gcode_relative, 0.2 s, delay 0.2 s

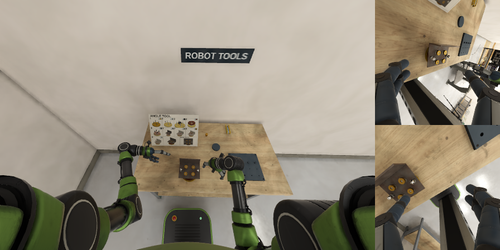R 374 -163 205, 0 0 -100, -50 -86 0, 110, tips 0 -64 145, 12 63 147, -12 63 147. L 464 173 219, 1 -70 -71, 1 -71 70, 109, tips 0 64 146, 12 -63 147, -12 -62 147. Base. Head 0 52. Camera 108 1 1024, 62 0 -78, 0 -100 0

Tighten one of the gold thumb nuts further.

M2
